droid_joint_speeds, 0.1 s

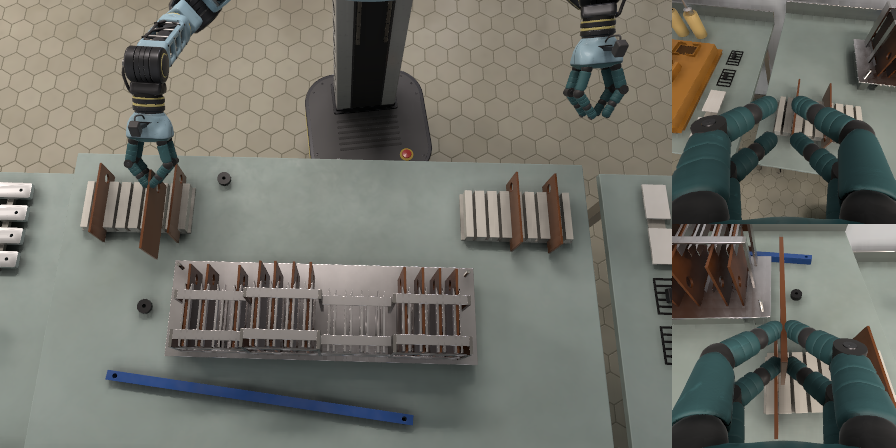R joints -10 43 39 115 49 -71 90, 490 -530 191, 80 -15 -59, -16 -99 3, 0, tips 18 -7 130, 19 7 131, -19 6 130, -19 -8 130. L joints 5 47 21 141 46 -90 115, 475 335 271, 82 0 -57, 0 -100 0, 11, tips 19 14 131, 19 -13 131, -19 -14 131, -19 14 131. Torso joints 712. Base. Camera 962 -206 1243, -31 3 -95, 11 99 -1

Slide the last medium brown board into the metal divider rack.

[0.07, -0.24, -0.74, 0.46, -0.78, -0.02, 0.62, 1.00, 0.000, 0.000, 0.000, 0.000, 0.000, 0.000, 0.000, 0.000, 0.000, 0.000, 0.000, 0.000, 0.00, 0.00, 0.00, 0.00, 0.00, 0.00, 0.00, 0.90, 0.000, 0.000, 0.000, 0.000, 0.000, 0.000, 0.000, 0.000, 0.000, 0.000, 0.000, 0.000, 0.000, 0.000, 0.000, 0.00]
